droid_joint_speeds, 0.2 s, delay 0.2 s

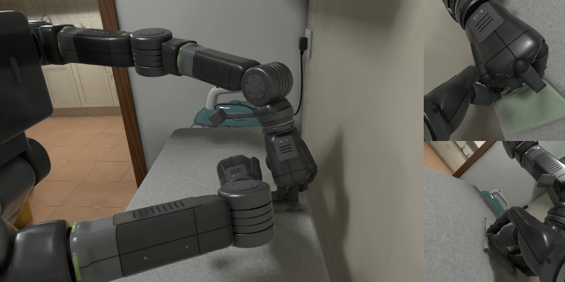R joints 59 22 -59 57 127 -68 -99, 535 -15 902, 8 58 -81, -27 80 54, 0, tips 15 37 125, 24 48 125, 8 50 127, -10 43 56, -22 42 51. L joints 86 -6 -98 30 97 -62 -47, 632 -16 900, 13 38 -91, -23 91 35, 0, tips 15 -36 126, 24 -48 125, 7 -48 126, -10 -43 56, -22 -42 51. Torso joints 314. Camera 575 -519 1254, -15 90 -42, 99 13 -7

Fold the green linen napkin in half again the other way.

[0.02, -0.03, -0.01, 0.01, -0.01, 0.02, 0.07, 1.00, 0.000, 0.000, 0.000, 0.000, 0.000, 0.000, 0.000, 0.000, 0.000, 0.000, 0.000, 0.000, 0.000, 0.000, 0.000, 0.02, -0.07, 0.02, -0.10, 0.01, -0.05, 0.00, 1.00, 0.000, 0.000, 0.000, 0.000, 0.000, 0.000, 0.000, 0.000, 0.000, 0.000, 0.000, 0.000, 0.000, 0.000, 0.000, 0.000]
